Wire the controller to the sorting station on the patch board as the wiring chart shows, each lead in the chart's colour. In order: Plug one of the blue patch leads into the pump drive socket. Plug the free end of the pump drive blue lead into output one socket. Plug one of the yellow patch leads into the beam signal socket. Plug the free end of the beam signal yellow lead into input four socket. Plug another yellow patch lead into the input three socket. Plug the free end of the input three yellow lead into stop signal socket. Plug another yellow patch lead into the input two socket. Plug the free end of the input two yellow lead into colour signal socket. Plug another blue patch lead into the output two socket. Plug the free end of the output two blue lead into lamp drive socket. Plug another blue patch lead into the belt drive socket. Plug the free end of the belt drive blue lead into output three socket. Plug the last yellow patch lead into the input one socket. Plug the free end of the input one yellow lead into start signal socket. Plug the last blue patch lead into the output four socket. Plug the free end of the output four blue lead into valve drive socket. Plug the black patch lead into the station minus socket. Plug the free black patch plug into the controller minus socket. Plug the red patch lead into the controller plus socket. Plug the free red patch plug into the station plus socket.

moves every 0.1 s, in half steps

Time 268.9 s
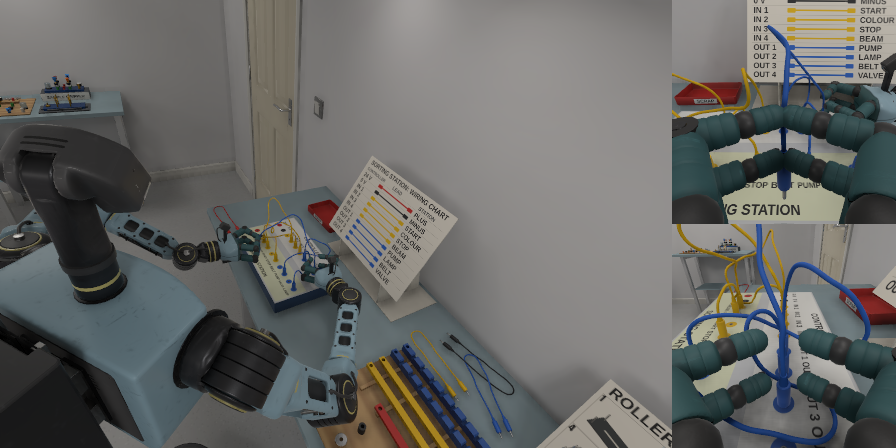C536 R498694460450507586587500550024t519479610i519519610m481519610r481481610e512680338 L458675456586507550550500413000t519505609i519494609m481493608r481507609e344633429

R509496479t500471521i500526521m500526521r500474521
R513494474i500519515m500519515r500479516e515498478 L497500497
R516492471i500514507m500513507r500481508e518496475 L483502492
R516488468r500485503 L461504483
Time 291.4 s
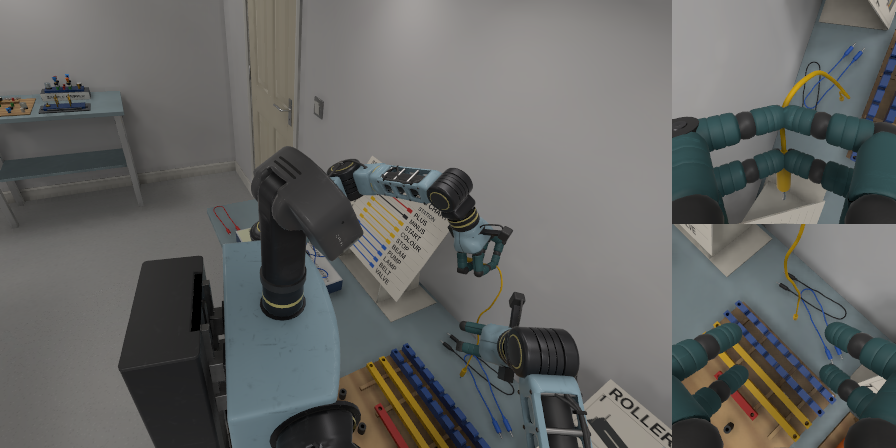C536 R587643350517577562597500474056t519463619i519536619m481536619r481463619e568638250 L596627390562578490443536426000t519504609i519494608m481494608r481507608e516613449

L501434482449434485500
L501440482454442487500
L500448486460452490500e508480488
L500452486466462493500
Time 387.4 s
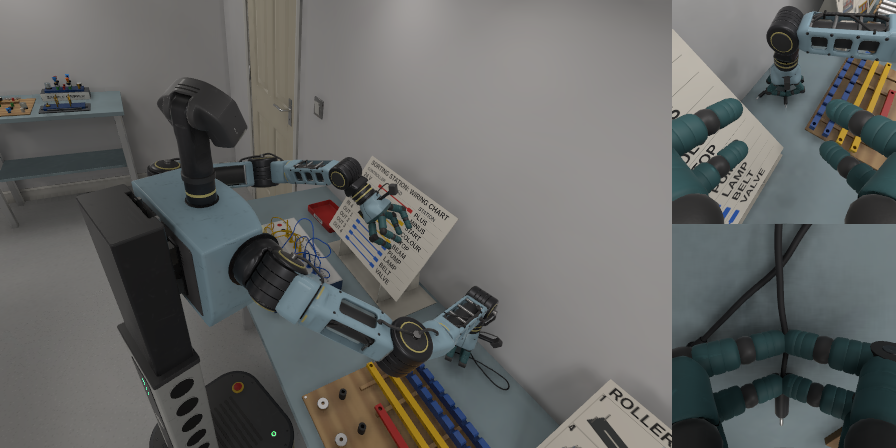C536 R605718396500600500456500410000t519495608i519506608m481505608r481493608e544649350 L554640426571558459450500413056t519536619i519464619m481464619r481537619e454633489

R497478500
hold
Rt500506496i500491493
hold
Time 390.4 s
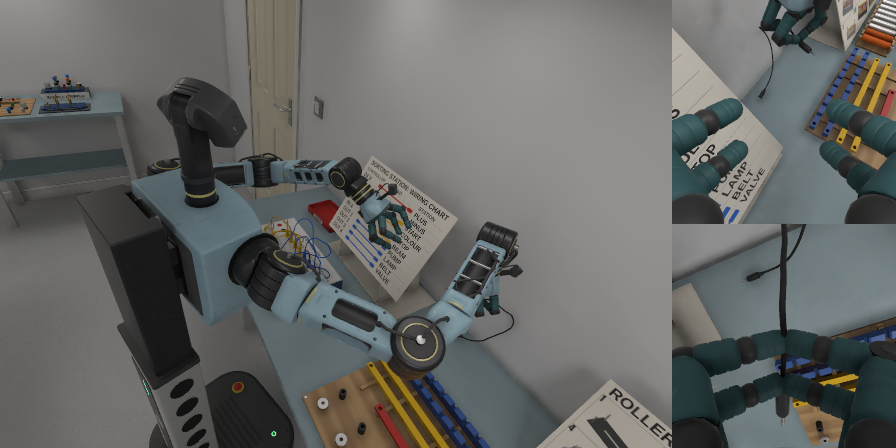C536 R601662395513599508522505403000t519496608i519505608m481505608r481493608e544632338 L554640426571558459450500413056t519536619i519464619m481464619r481537619e454633489

R488356516513418477500
R489364520516424477500
R489372523518432475500
R492380526519438474500
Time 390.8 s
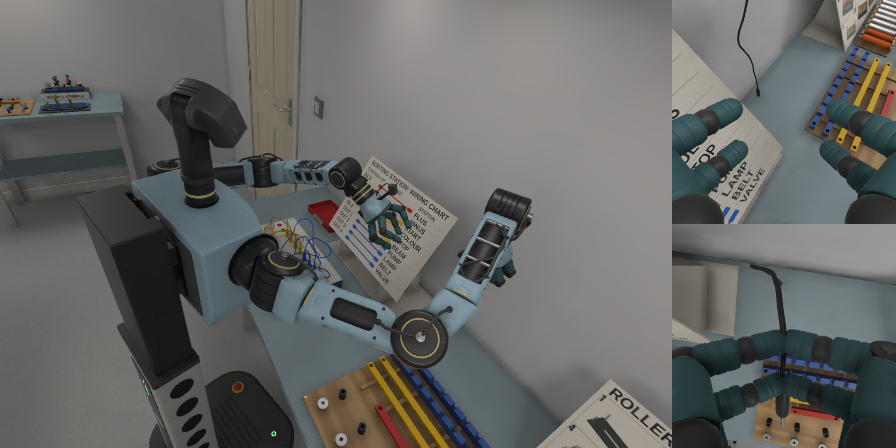C536 R599638399519595524565506424000t519496608i519505608m481505608r481493608e545627339 L554640426571558459450500413056t519536619i519464619m481464619r481537619e454633489

R492388526522446474500
R492398523521454475500
R492414520519466480500
R493432516515476484500
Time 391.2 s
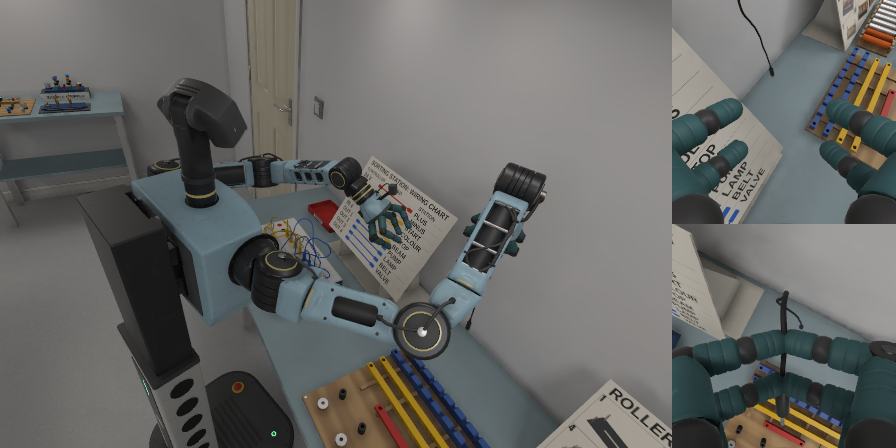C536 R599619403523588542585503448000t519496608i519505608m481505608r481493608e546624342 L554640426571558459450500413056t519536619i519464619m481464619r481537619e454633489

R496448513514484488500t500511490i500483484m500483483r500517484
R496456510511486491500t500509493i500487488m500486488r500514488
R495464509508490491500t500506495i500491492m500490492r500510492
R495470506507494493500t500506496i500492493m500491493r500509493
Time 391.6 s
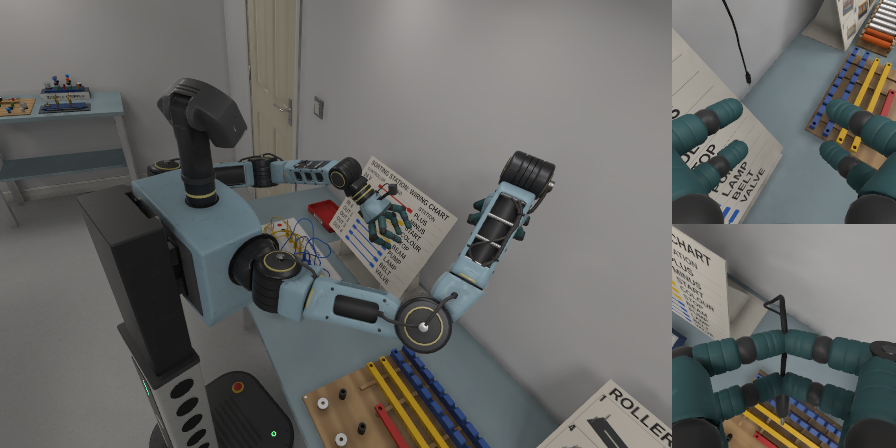C536 R599611406524583550590501456000t519495608i519506608m481505608r481493608e547622345 L554640426571558459450500413056t519536619i519464619m481464619r481537619e454633489

R495482506504496496500
Ri500491493
hold
hold
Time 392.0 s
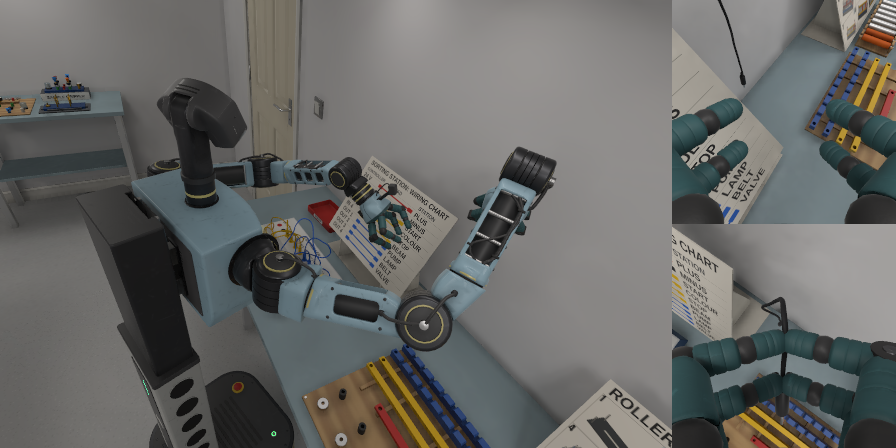C536 R598609406524582552591500458000t519495608i519506608m481505608r481493608e547622345 L554640426571558459450500413056t519536619i519464619m481464619r481537619e454633489

hold
R496498499
hold
hold
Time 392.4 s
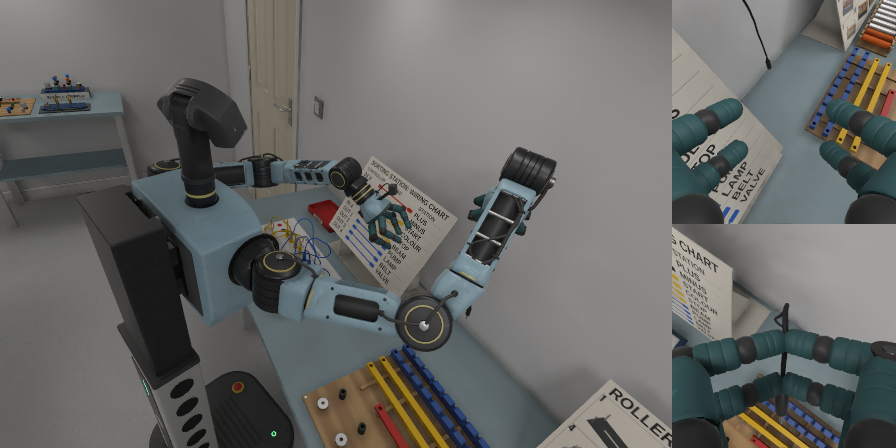C536 R598609406524582552591500458000t519495608i519506608m481505608r481493608e547622345 L554640426571558459450500413056t519536619i519464619m481464619r481537619e454633489

hold
hold
hold
hold
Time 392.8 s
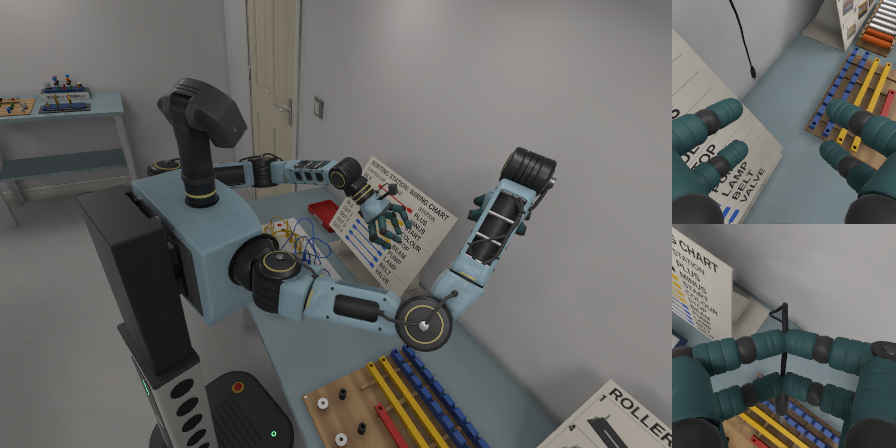C536 R598609406524582552591500457000t519495608i519506608m481505608r481493608e547622345 L554640426571558459450500413056t519536619i519464619m481464619r481537619e454633489

hold
hold
hold
hold
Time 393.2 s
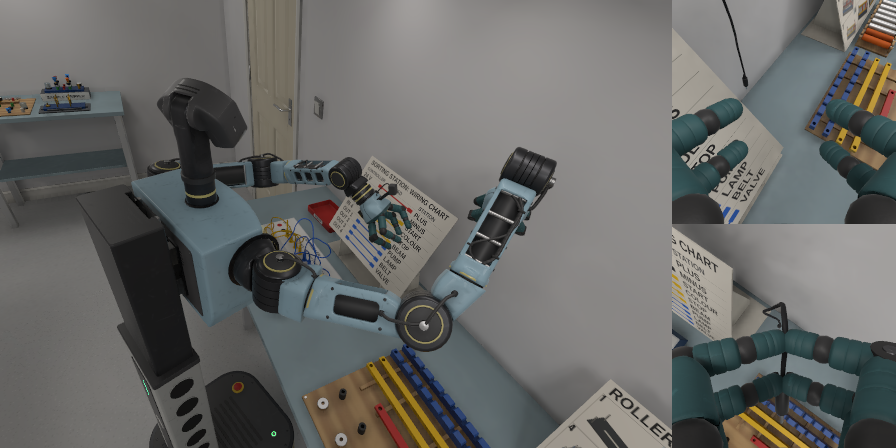C536 R598609406524582552591500457000t519495608i519506608m481505609r481493609e547622345 L554640426571558459450500413056t519536619i519464619m481464619r481537619e454633489

hold
hold
hold
hold
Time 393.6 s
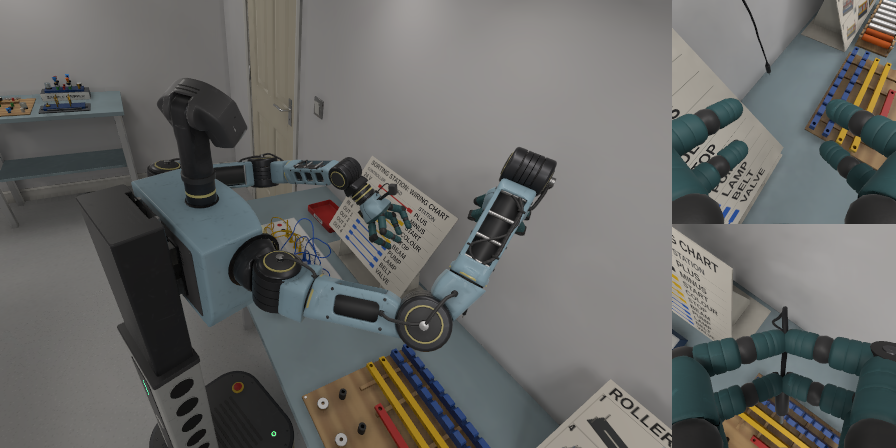C536 R598609406524582552591500457000t519495608i519506608m481505609r481493609e547622345 L554640426571558459450500413056t519536619i519464619m481464619r481537619e454633489

hold
hold
hold
hold
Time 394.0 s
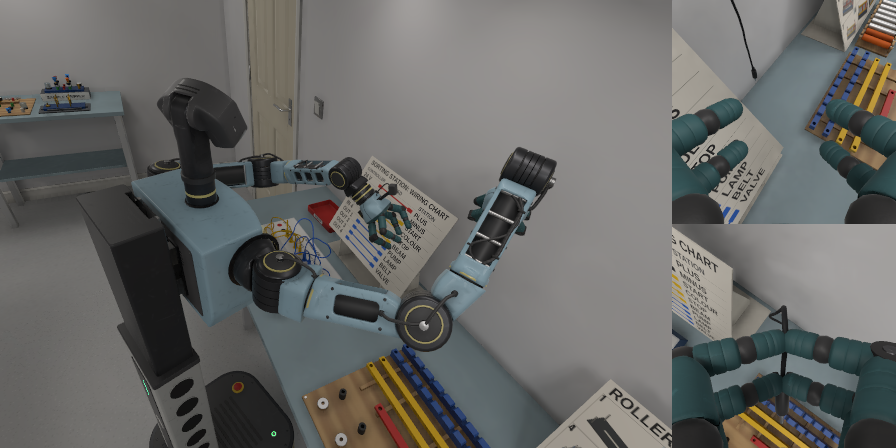C536 R598609406524582552591500457000t519495608i519506608m481505609r481493609e547622345 L554640426571558459450500413056t519536619i519464619m481464619r481537619e454633489

hold
hold
hold
hold
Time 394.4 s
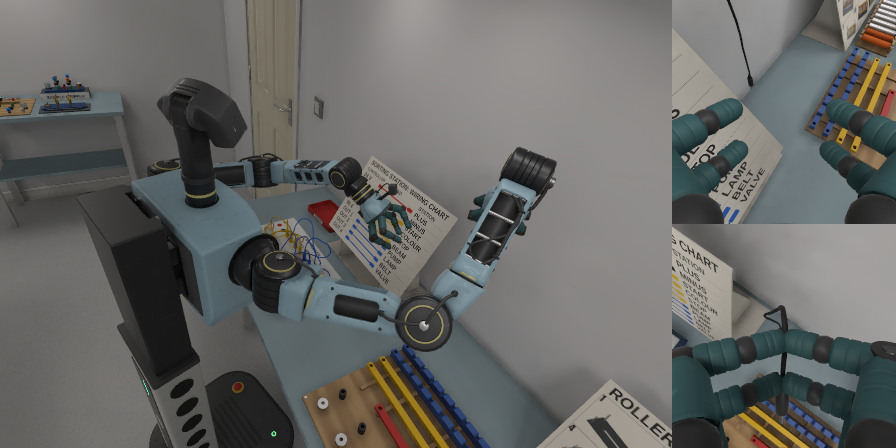C536 R598609406524582552591500457000t519495608i519506608m481505609r481493609e547622345 L554640426571558459450500413056t519536619i519464619m481464619r481537619e454633489

hold
hold
hold
hold
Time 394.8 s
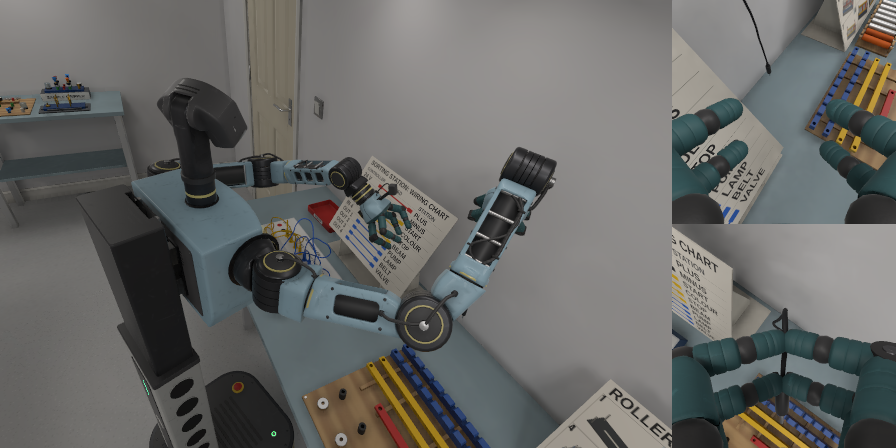C536 R598609406524582552591500457000t519495608i519506608m481505609r481493609e547622345 L554640426571558459450500413056t519536619i519464619m481464619r481537619e454633489

hold
hold
hold
hold
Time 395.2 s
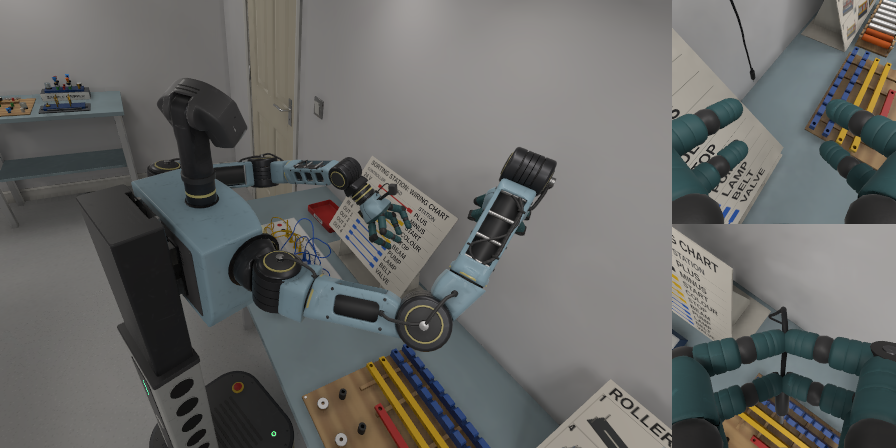C536 R598609406524582552591500458000t519495608i519506608m481505609r481493609e547622345 L554640426571558459450500413056t519536619i519464619m481464619r481537619e454633489

hold
hold
hold
R494498500 L496498502
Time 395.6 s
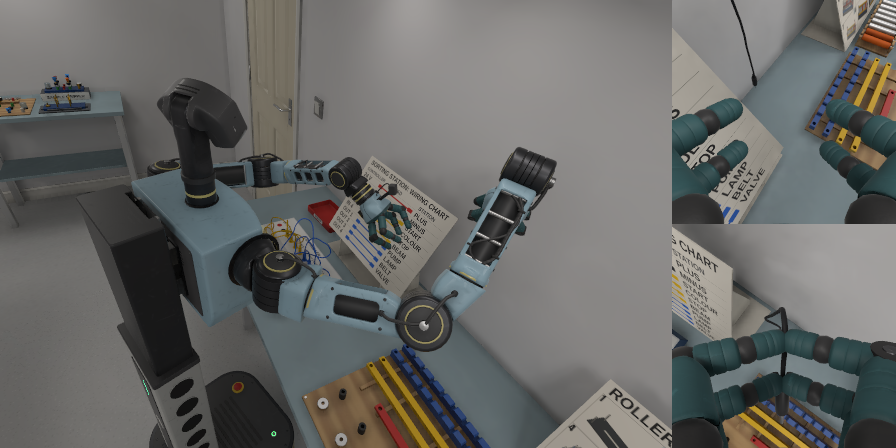C536 R598609406524582552591500458000t519495608i519506608m481505609r481493609e547622345 L554640426571558459450500413056t519536619i519464619m481464619r481537619e454633489

R486498500 L493494510503502497500
R475498504 L487488523507502496500
R458498507 L479478540514504491500
R442500509501498499500 L470470555521504489500
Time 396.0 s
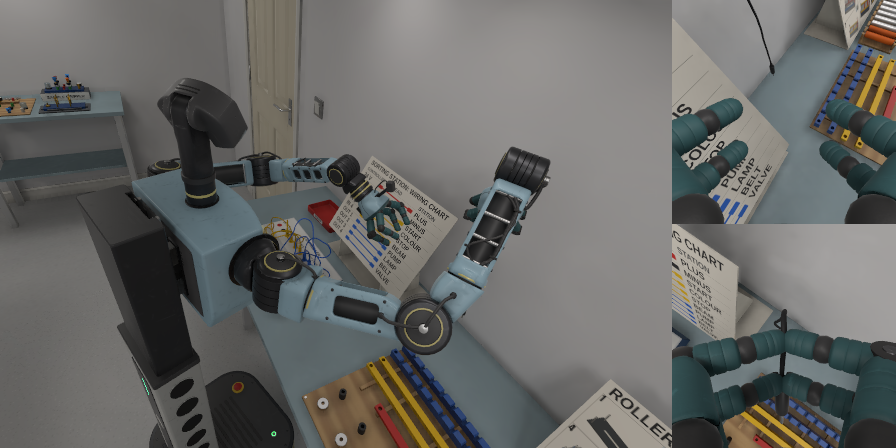C536 R595609407525582552590500457000t519495608i519506608m481505609r481493609e546622344 L552638430572557460449505414056t519536619i519464619m481464619r481537619e452632491

R428500509503498500500i500490492m500490491r500510492 L462462572531506488500
R418500511503498500500t500508494i500488490m500488490r500512490 L457456583538508486500
R406498518503498500500t500509493i500486488m500486488r500514488e483500465 L453456593546510486500e452460548
R396498528503496500500t500510491i500484485m500484485r500516485 L451460599552512489500e449458548
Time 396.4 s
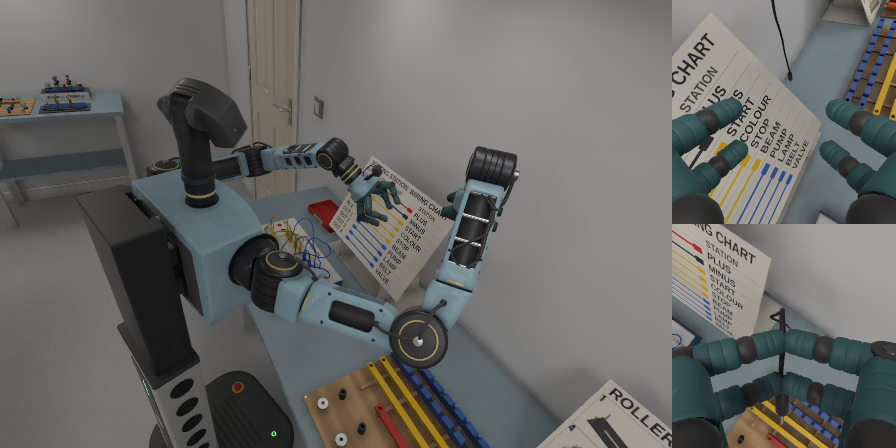C536 R584609408525581553591499458000t519495608i519506608m481505609r481493609e544624337 L547632442575558468447523419056t519536619i519464619m481464619r481537619e445628500

R385500543506494500500t500511490i500483484m500483483r500517483 L444474601555512494500e446462545
R380502557506494500500t500512489i500481482m500481481r500519481 L439492599555514500500e440470543
R382502570508492500500 L436512597557518507500
R385500578508492500500 L435530592557520512500
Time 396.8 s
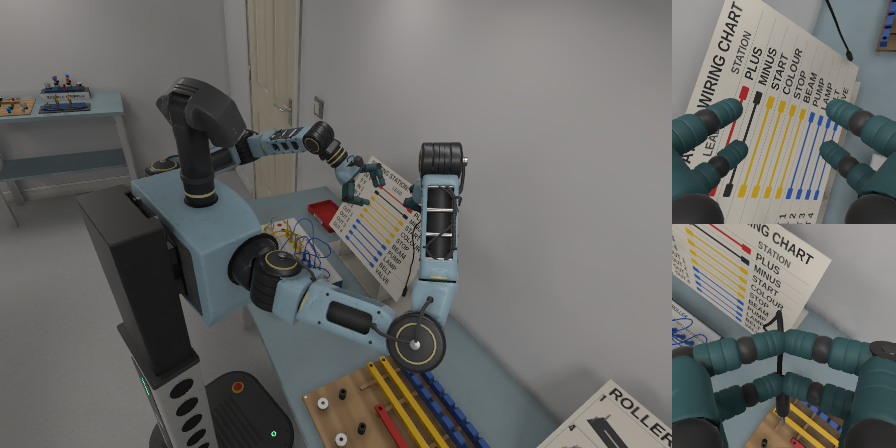C536 R562610418525579556592499460000t519496608i519506608m481505609r481493609e544624337 L536629462575565484441553439056t519536619i519464619m481464619r481537619e434622508

R392500591508492500500 L435540590556524520500
R397500601508492500500 L433546585552524524500
R407500613507492498500 L433550585548526528500
R416498624508492497500 L433550585545528531500
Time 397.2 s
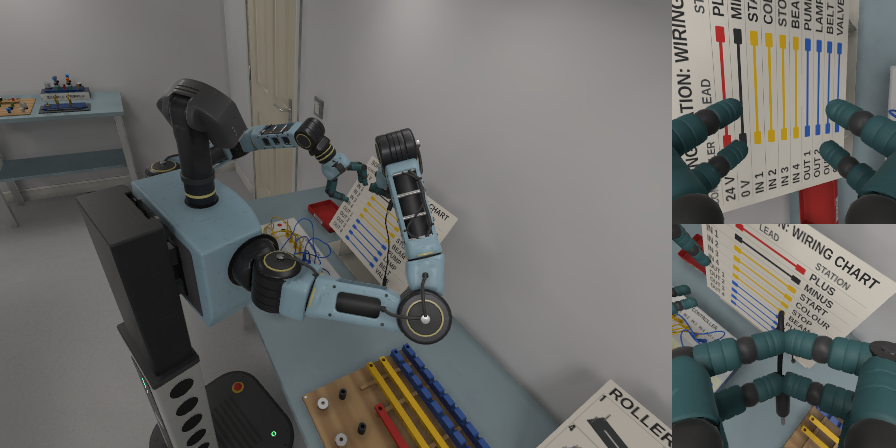C536 R544610435523576561593500464000t519496608i519505608m481505609r481493609e549623353 L524637478565576497427560467057t519536619i519464619m481464619r481537619e425621513

R422498632508492497500 L433550585539528534500e462490514
R425500635510492498500 L433550585535528536500e464492512
R428500635510492498500 L433550585528528537500e465494511
R430500635511494497500 L435552584524526539500
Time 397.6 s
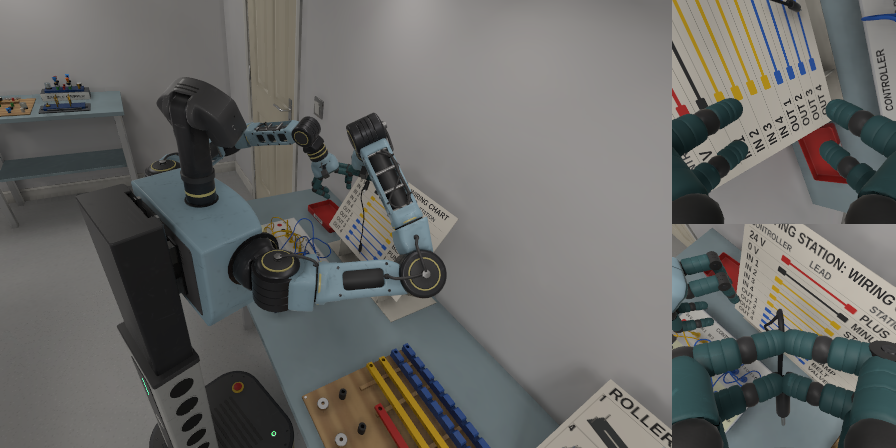C536 R531610459521573565595500468000t519496608i519505608m481505609r481493609e549620375 L513646493548588505413548493057t519536619i519464619m481464619r481537619e417620515

R432500634510494495500 L435552584517524541500
R434500631510494495500 L435550584511520541500
R438500621508494497500 L435550584504516539500
R444500609508496497500e459482582 L435552584501514537500
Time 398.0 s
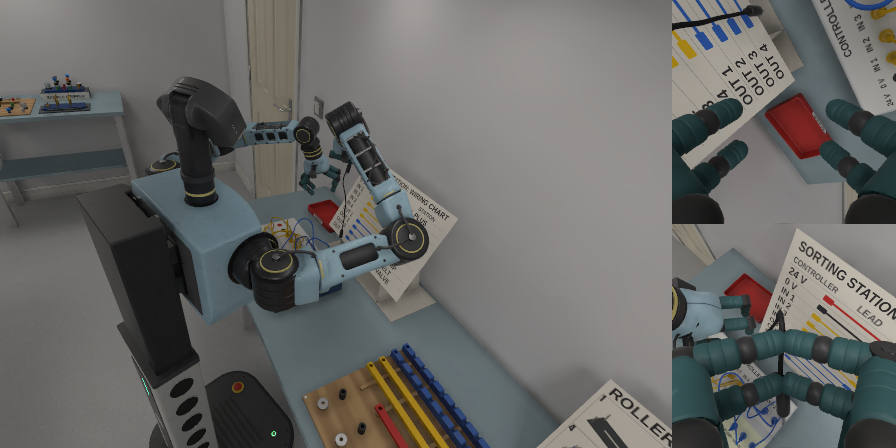C536 R520610483520570568596500471000t519496608i519505608m481505609r481493609e543617395 L501656508527596507404526509057t519536619i519464619m481464619r481537619e413621517

R452498592507496498500e462482563 L436552583497508535500
R460498580507498498500 L437550581494504533500
R465498569 L444544571494500527500
R471498557504498498500i500482482 L452538562494496521500
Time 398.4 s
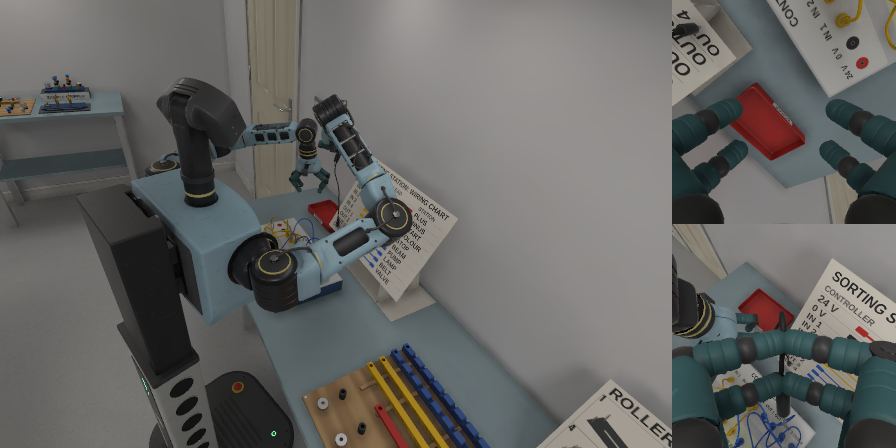C536 R512610498520568570596500473000t519496608i519505608m481505609r481493609e536614406 L490665523508600502401508512057t519536619i519464619m481464619r481537619e410624517

R479498543504498498500 L463528545496496516500
R484498529 L474518530498496511500e499498499
R492500514 L486508515
Rt500511490i500483484m500483482r500517483 L496502504500498503500
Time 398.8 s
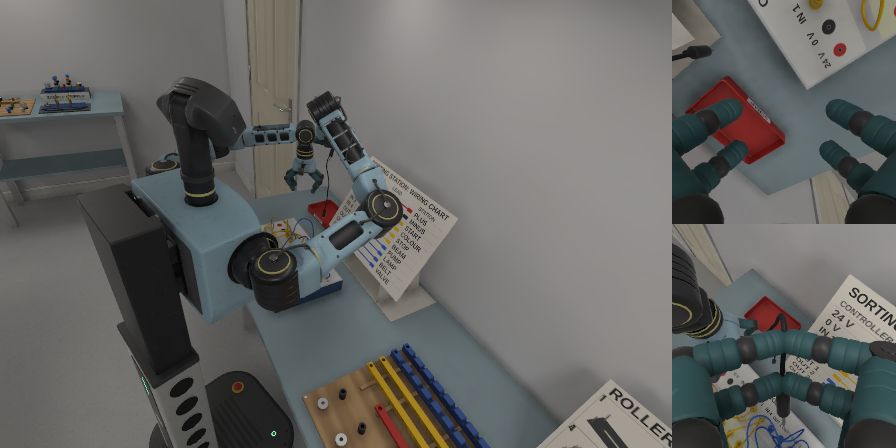C536 R509610505520567571596500473000t519496608i519505608m481505609r481493609e532613410 L484669530501600500400501510057t519536619i519464619m481464619r481537619e409624517

Rt500509493i500487488m500486487r500514488
Rt500507495i500490492m500490491r500510492
Rt500506496i500491493m500491492r500509493
hold
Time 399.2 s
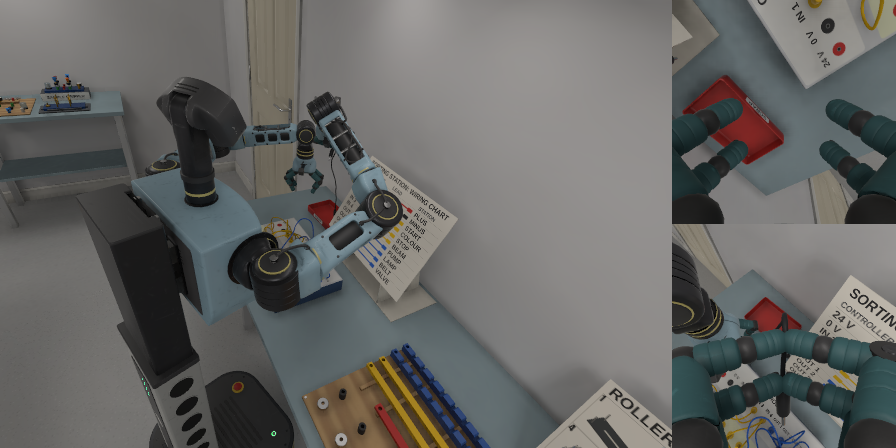C536 R509611505520567571596500474000t519495608i519506609m481505609r481493609e532613410 L484669530500600500400500509057t519536619i519464619m481464619r481537619e409624517

hold
R501498496m500490492
R504498493 L503498494
hold
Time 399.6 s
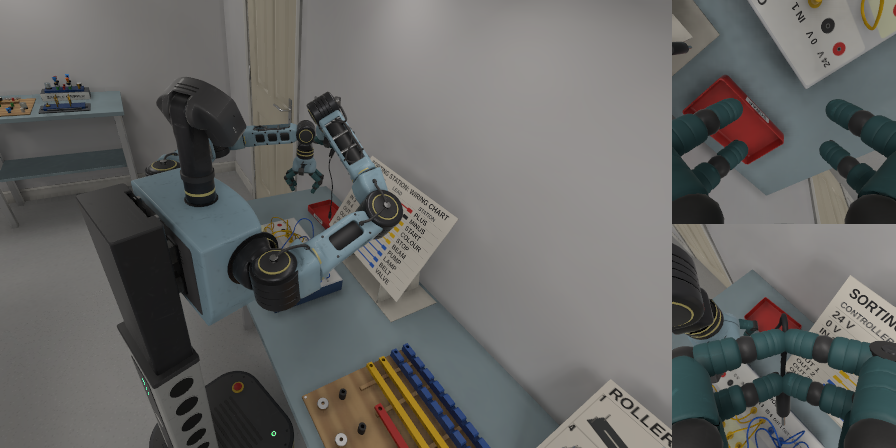C536 R509610505520567572596500474000t519495609i519506609m481505609r481493609e533613410 L484669530500600500400500509057t519536619i519464619m481464619r481537619e409624517

hold
hold
hold
B500501500
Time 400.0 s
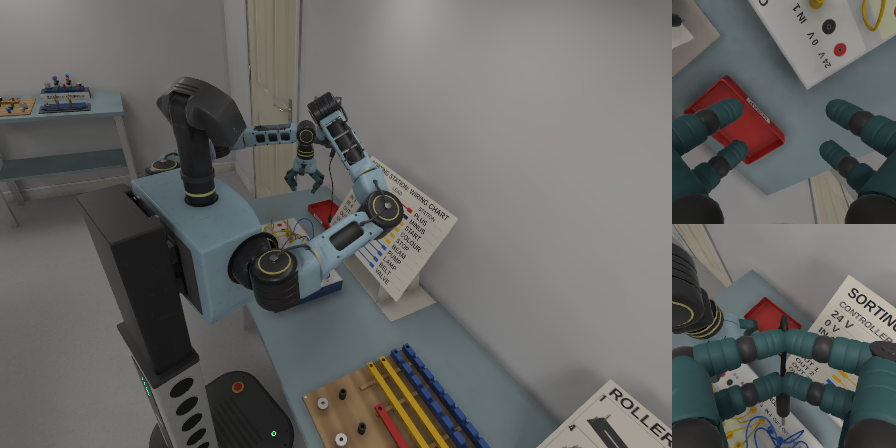C536 R509610505520567572596500474000t519495609i519506609m481505609r481493609e533613410 L485669530500600500400500509057t519536619i519464619m481464619r481537619e409624517

B499505498
B497511495
B496517492
B494523490
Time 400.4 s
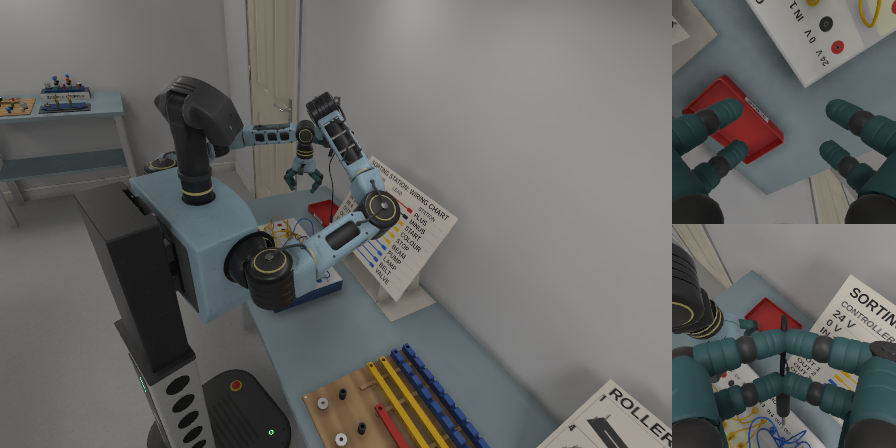C536 R508610505520567571596500473000t519495609i519506609m481505609r481493609e529613411 L484669531500600500401500510057t519536619i519464619m481464619r481537619e407624520

B493530487
L496500499 B492536484
B491542481
B489546479
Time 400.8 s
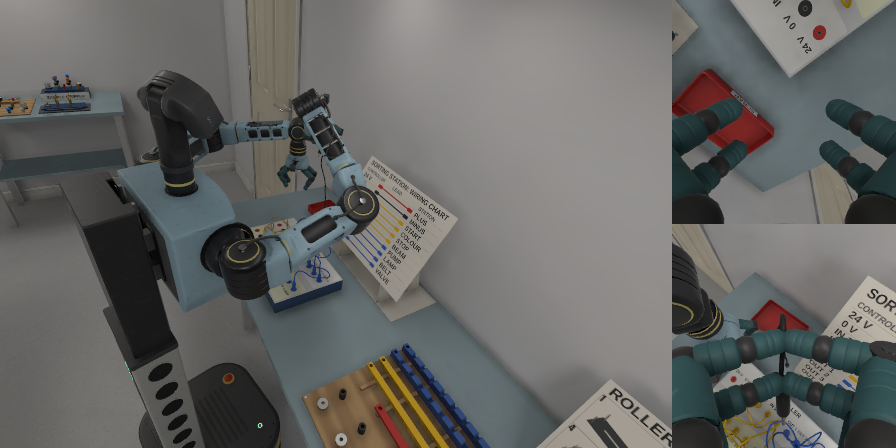C536 R500610510524567570595500468000t519495609i519506609m481505609r481493609e517613414 L476669536500600500401500515057t519536619i519464619m481464619r481537619e400624529

B488551477
B487555476
B487559474
B486562473
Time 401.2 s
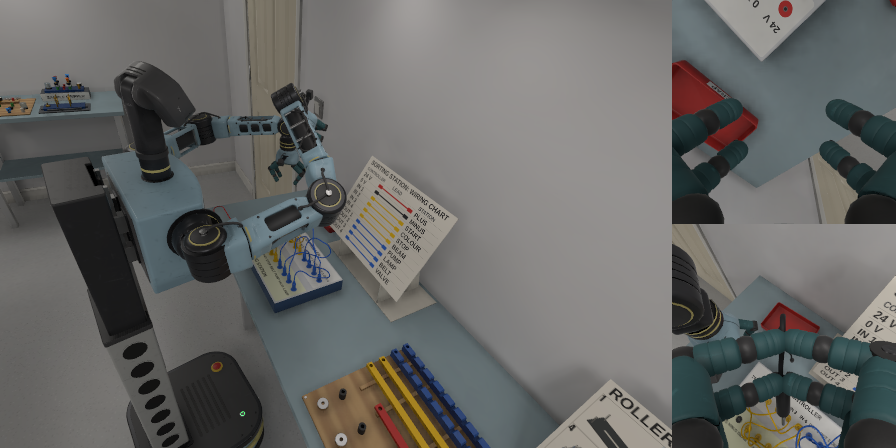C536 R488610517529567569592500461000t519495609i519506609m481505609r481493609e499613420 L466669545500600500402500522057t519536619i519464619m481464619r481537619e390624543

B486564472
B486566471
B485567470
B485568470
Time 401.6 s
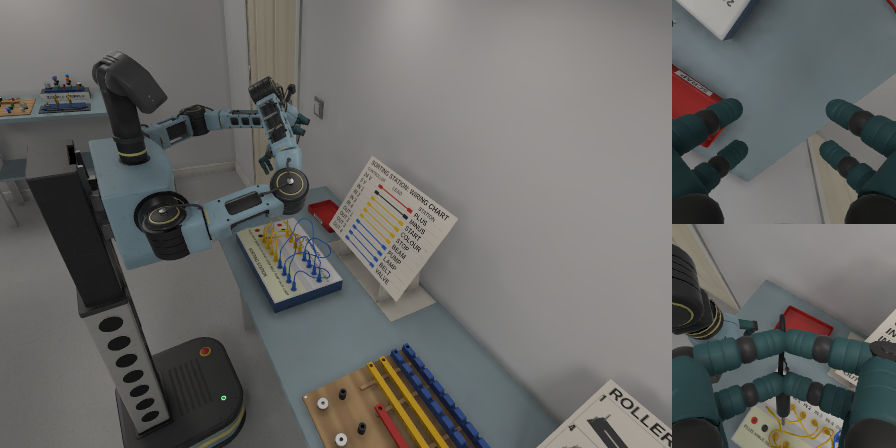C536 R474610528535567566589500454000t519495609i519506609m481505609r481493609e477613430 L455669558500600500405500530057t519536619i519464619m481464619r481537619e379624561

B485568470
B486567471
B486565471
B486563472
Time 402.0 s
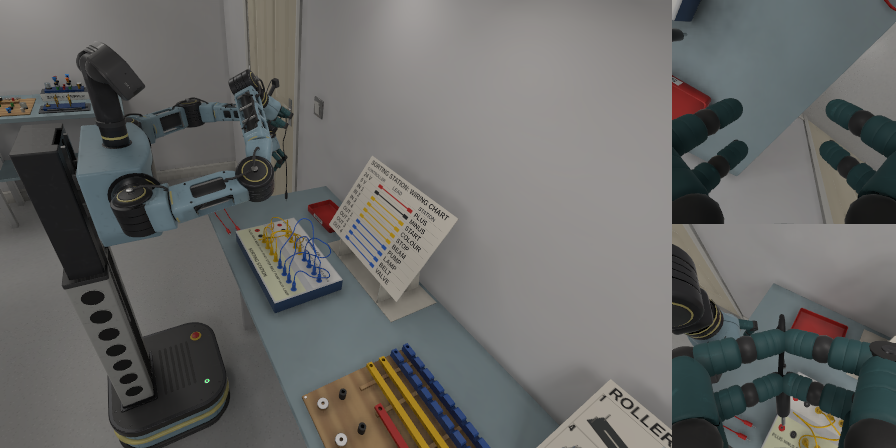C536 R461610540540567562584500446000t519495609i519506609m481505609r481493609e456613442 L445669571500600500408500538057t519536619i519464619m481464619r481537619e370624581

B486561473
B487557475
B488553476
B489549478
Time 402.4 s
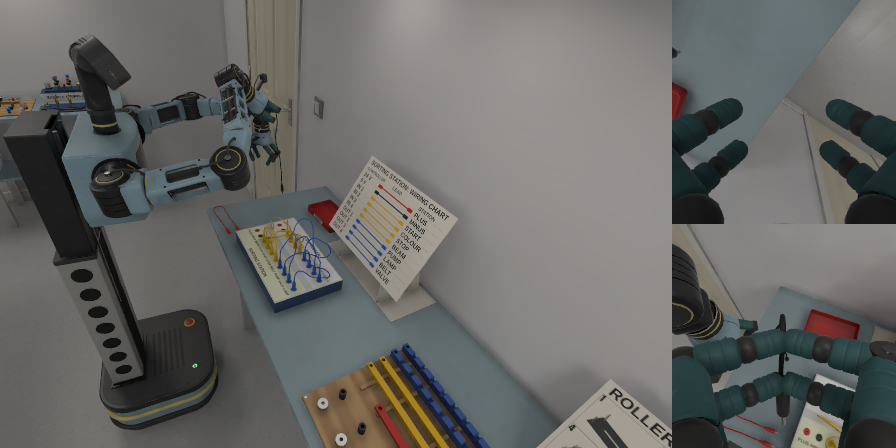C536 R451610551545567559580500440000t519495609i519506609m481505609r481493609e438613453 L437669583500600500411500545057t519536619i519464619m481464619r481537619e363624599

B490545480
B491539483
B492533485
B493527488
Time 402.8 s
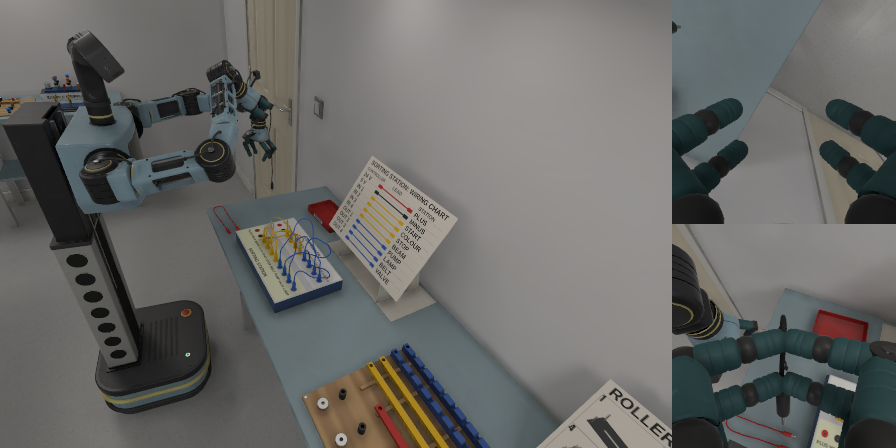C536 R444610559548567557577500436000t519495609i519506609m481505609r481493609e426613462 L432669592500600500413500550057t519536619i519464619m481464619r481537619e359624611

B495521491
B497515494
B498508496
B499505497
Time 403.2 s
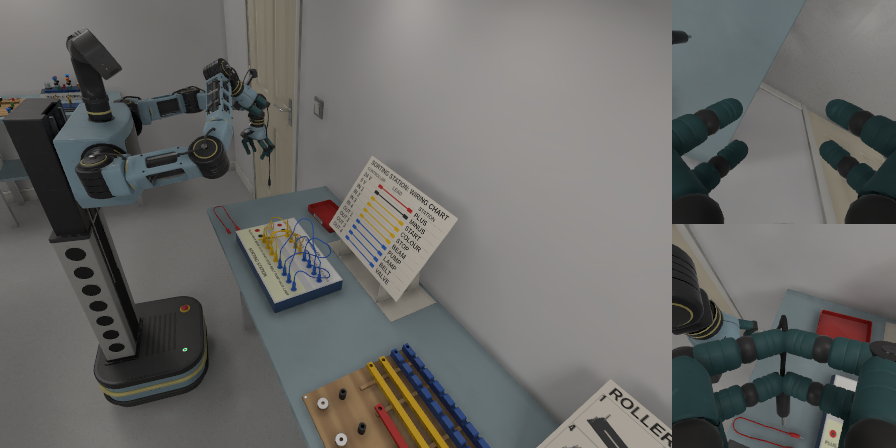C536 R442610562549567556575500434000t519495609i519506609m481505609r481493609e422613466 L431669595500600500414500552057t519536619i519464619m481464619r481537619e358624616

B500508493
B502518484
B503528475
B503538467
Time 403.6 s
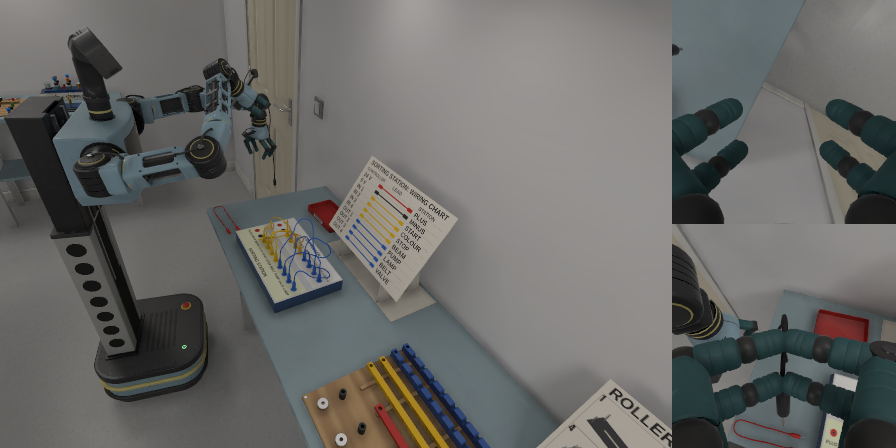C536 R443610562551567554572500431000t519495609i519506609m481505609r481493609e419613468 L433669595500600500417500555057t519536619i519464619m481464619r481537619e361624621

B504546460
B505553454
B506557450
B506560448
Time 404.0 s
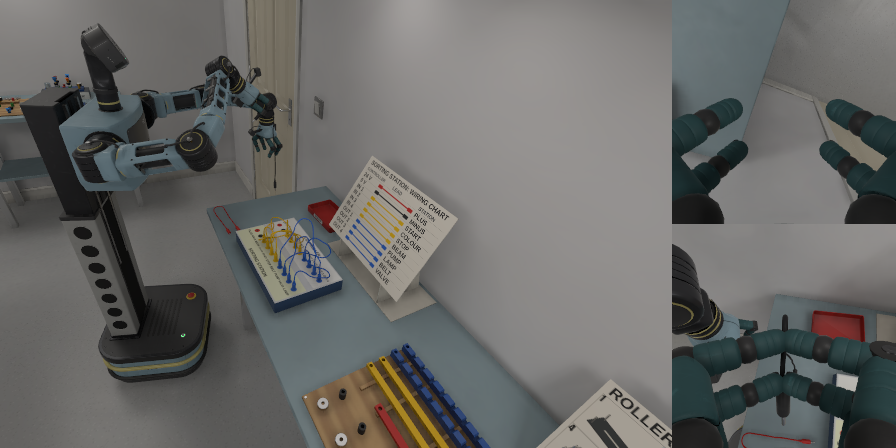C536 R446610567558567546563500422000t519495609i519506609m481505609r481493609e409613477 L440669602500600500425500566057t519536619i519464619m481464619r481537619e372624636

B506561447
B506560447
B506557449
B505553454
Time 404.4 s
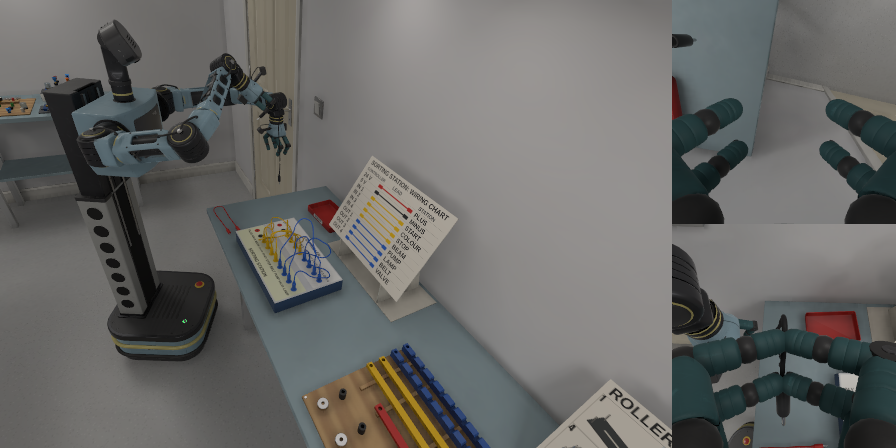C536 R450610573564567537550500413000t519495609i519506609m481505609r481493609e400613488 L450669608500600500436500577057t519536619i519464619m481464619r481537619e388624651

B504547459
B504540466
B503531473
B502520482
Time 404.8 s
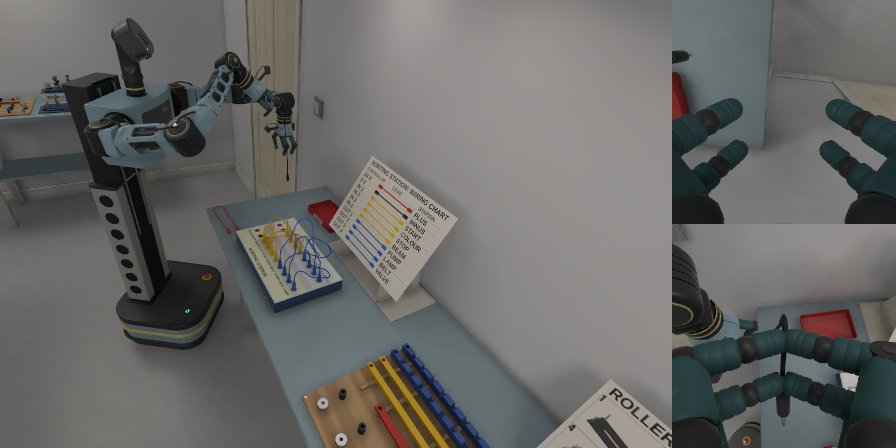C536 R453610576568567530541500409000t519495609i519506609m481505609r481493609e394613497 L457669611500600500444500583057t519536619i519464619m481464619r481537619e400624661

B500510491
hold
hold
hold
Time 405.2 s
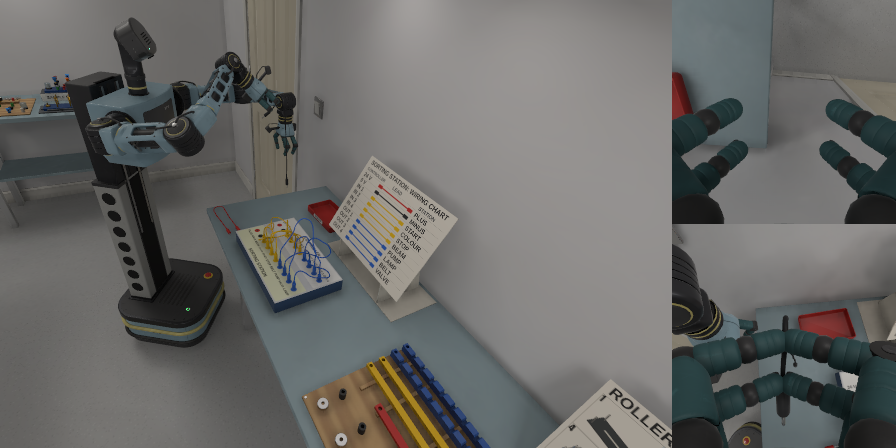C536 R453610575568567529539500408000t519495609i519506609m481505609r481493609e394613498 L457669610500600500445500584057t519536619i519464619m481464619r481537619e401624662

hold
hold
R503506503 L503504500
R510512504 L506508500
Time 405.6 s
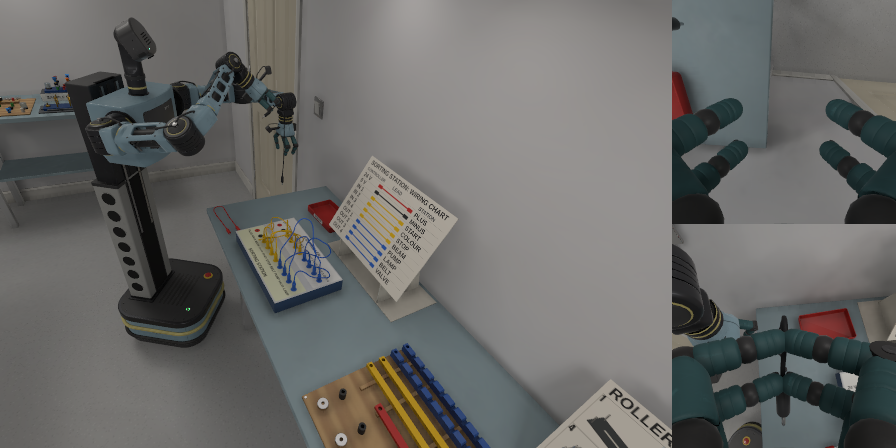C536 R454611576568567529539500408000t519495609i519506609m481505609r481493609e394613498 L458670611500600500445500584057t519536619i519464619m481464619r481537619e401624662

R520526508 L516516501
R527540512 L523524505
R526554513 L530532506
R524564512 L536540509
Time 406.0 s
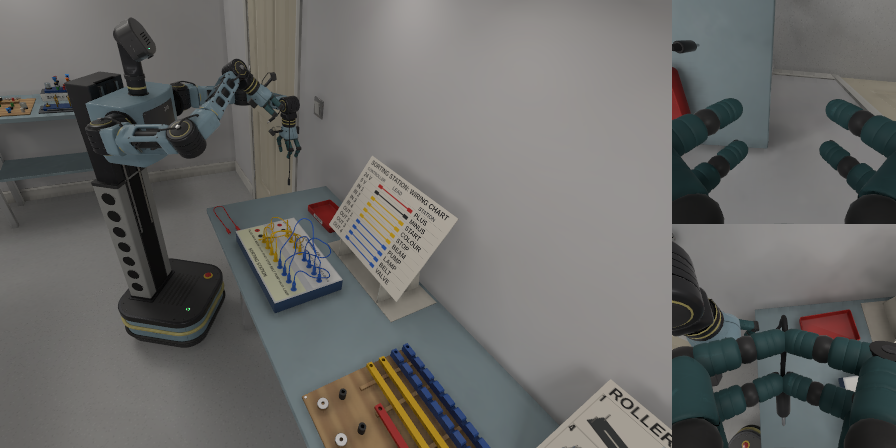C536 R458617578568567529539500408000t519495609i519506609m481505609r481493609e395617500 L462674612500600500445500584057t519536619i519464619m481464619r481537619e402626660

R523566511 L543546507
R524568509 L547550509
R526568511 L547548509
R527566512e502526507 L543544507
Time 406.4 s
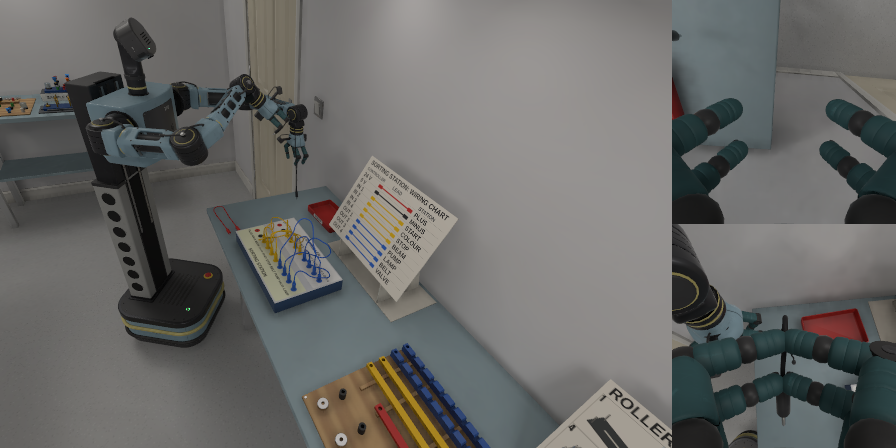C536 R463628580568567529539500408000t519495609i519506609m481505609r481493609e395623501 L469681613499600500445500584057t519536619i519464619m481464619r481537619e405629654

R521564509 L536536506
R514558505t500508494i500489491m500488490r500511491 L528530505
R506546500t500509493i500487489m500486488r500513489 L521522504
R501536496t500507495i500490492m500490491r500510492 L516514501
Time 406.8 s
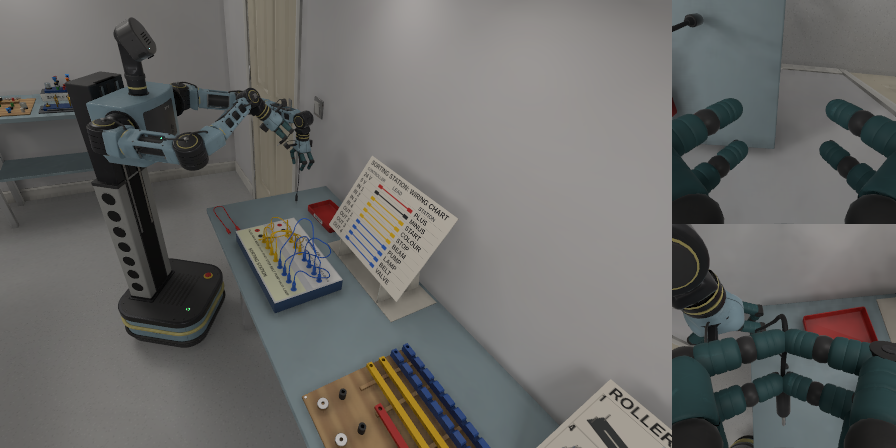C536 R467640582568567529539500408000t519495608i519506609m481505609r481493609e395627502 L476689615499600499445500584057t519536619i519464619m481464619r481537619e407631647

R487532488m500490492r500509493 L510506498501502499500
R471534478500502500500
R448550465t500506495 L501498496
R431568454t500507495m500489491r500511492
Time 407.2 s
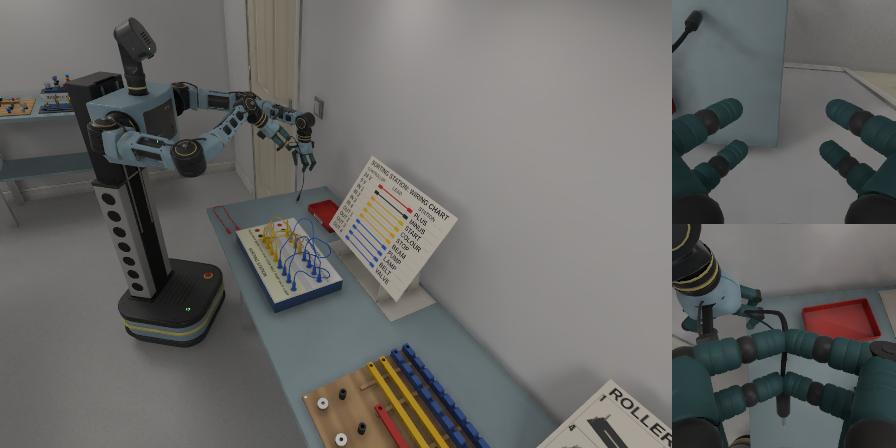C536 R464646580569567529539500408000t519495609i519506609m481505609r481493609e394632497 L478690615499600500446500584057t519536619i519464619m481464619r481537619e407631645

R416588443t500508493i500488489m500487489r500512490e466552416 L500498494
R410598438t500510492i500486487m500485487r500514488e456556412 L500498494
R410606438t500511490i500484485m500484484r500516485e449554417 L495500482499500501500
R412612439t500512489i500483483m500482482r500517483e443556424 L486500465497500503500
